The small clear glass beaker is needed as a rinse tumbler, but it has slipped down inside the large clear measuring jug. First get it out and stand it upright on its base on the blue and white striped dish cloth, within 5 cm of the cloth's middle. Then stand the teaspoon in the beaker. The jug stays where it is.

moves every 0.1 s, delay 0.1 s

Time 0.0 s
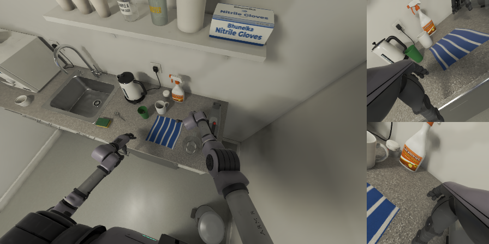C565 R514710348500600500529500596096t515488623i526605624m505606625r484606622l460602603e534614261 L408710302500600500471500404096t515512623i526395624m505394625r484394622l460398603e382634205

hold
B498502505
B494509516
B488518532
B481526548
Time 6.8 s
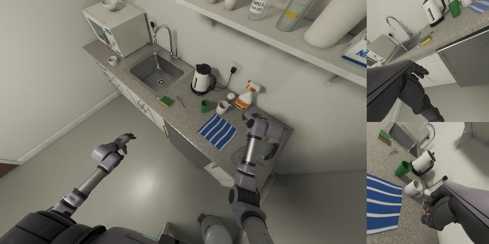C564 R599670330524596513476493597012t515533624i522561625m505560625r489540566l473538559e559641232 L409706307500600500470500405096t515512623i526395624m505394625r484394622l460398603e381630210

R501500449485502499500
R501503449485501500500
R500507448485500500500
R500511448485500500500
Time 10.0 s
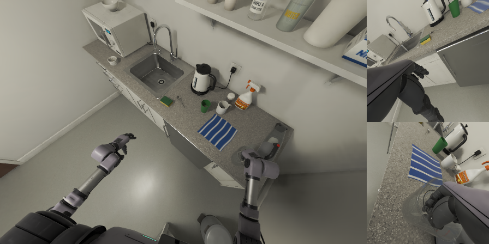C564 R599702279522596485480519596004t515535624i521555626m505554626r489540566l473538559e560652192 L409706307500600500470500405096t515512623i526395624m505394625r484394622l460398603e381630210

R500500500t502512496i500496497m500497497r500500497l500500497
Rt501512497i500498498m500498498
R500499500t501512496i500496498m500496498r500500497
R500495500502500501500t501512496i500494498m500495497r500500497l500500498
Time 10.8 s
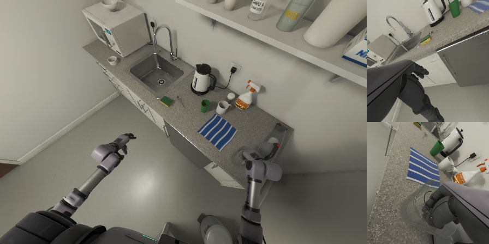C564 R599699279521597490479514597000t515539623i521554625m505554625r489540561l473538555e561651189 L409706307500600500470500405096t515512623i526395624m505394625r484394622l460398603e381630210

R501476496510500502500t502514495i499490496m500490495r500501497l500501498
R501470495511500503500t502516494m500489494l500501498
R502464494512500503500i499489495
R502460495511500503500r500501499l500501499
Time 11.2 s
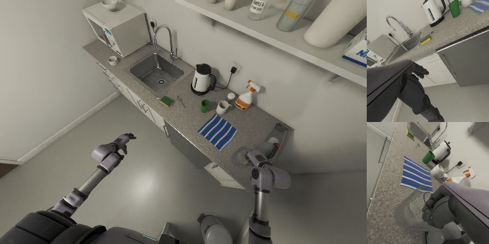C564 R599688278518598504479500598000t515539623i521553625m505553625r488541557l473538552e568649179 L409706307500600500470500405096t515512623i526395624m505394625r484394622l460398603e381630210

R501457495509500503500t502517494r500502499l500501499
R500458497507500502500
R500460498505499501500
R500466499503499501500
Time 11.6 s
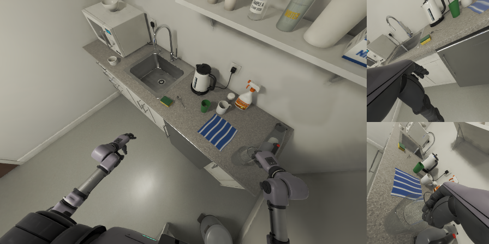C564 R599671276515597517480486597000t515539623i521553625m505553625r488543556l472540551e580642168 L409706307500600500470500405096t515512623i526395624m505394625r484394622l460398603e381630210

R501474499502500501500
R500486500
R500495500
hold
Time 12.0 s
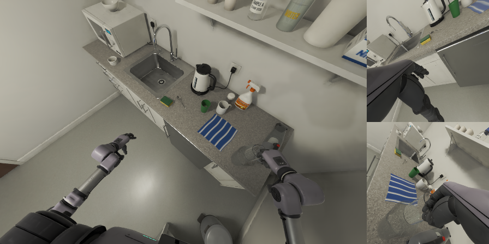C564 R599660276514597520479483596000t515539623i521553625m505553625r488543556l472540551e590635165 L409706307500600500470500405096t515512623i526395624m505394625r484394622l460398603e381630210

hold
hold
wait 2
R501500500
hold
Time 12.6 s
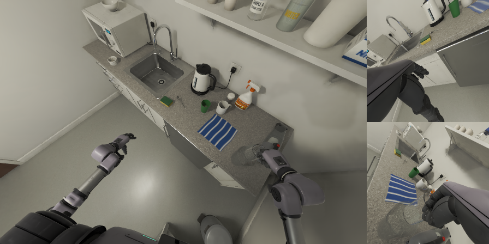C564 R599660276514597520479483596000t515539623i521553625m505553625r488543556l472540551e590635165 L409706307500600500470500405096t515512623i526395624m505394625r484394622l460398603e381630210

hold
hold
R494500513500497500500
R488501527500494500500
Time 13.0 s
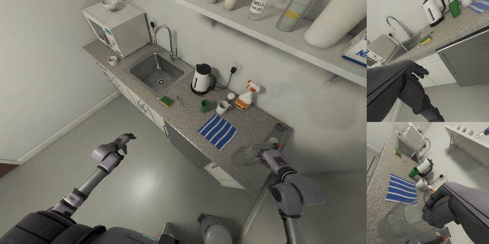C564 R600660276514597520479483596000t515539623i521553625m505553625r488543556l472540551e590635165 L409706307500600500470500405096t515512623i526395624m505394625r484394622l460398603e381630210

R481501542501491500500
R478502547500489500500
R476505551500487500500
R475509551500487500500
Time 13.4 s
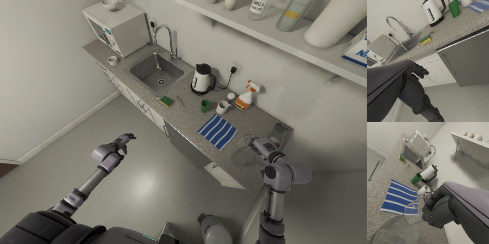C564 R592661294511597522466483592000t515539623i521553625m505553625r488543556l472540551e575647187 L409706307500600500470500405096t515512623i526395624m505394625r484394622l460398603e381630210

R477520546500488500500
R479529540500489500500
R480537538501489500500
R482539536501490499500
